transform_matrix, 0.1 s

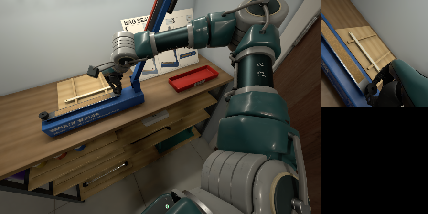R 549 -158 102, 0 0 -100, 98 21 0, 11, tips 16 30 124, 15 66 125, 6 44 64, -10 41 57, -22 41 52. Base. Camera 114 -52 472, 51 -40 -77, -62 -79 0
matrix: -0.208 0.978 -0.002 0.549 0.978 0.208 -0.004 -0.158 -0.003 -0.003 -1.000 0.102; gripper: 0.011; thumb: 0.016 0.030 0.124; index: 0.015 0.066 0.125; middle: 0.006 0.044 0.064; ring: -0.010 0.041 0.057; little: -0.022 0.041 0.052
base: 0.000 0.000 0.000

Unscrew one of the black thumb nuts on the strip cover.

matrix: -0.415 0.910 0.002 0.550 0.910 0.415 0.004 -0.158 0.003 0.004 -1.000 0.102; gripper: 0.000; thumb: 0.016 0.035 0.123; index: 0.016 0.061 0.124; middle: 0.006 0.043 0.064; little: -0.021 0.041 0.052
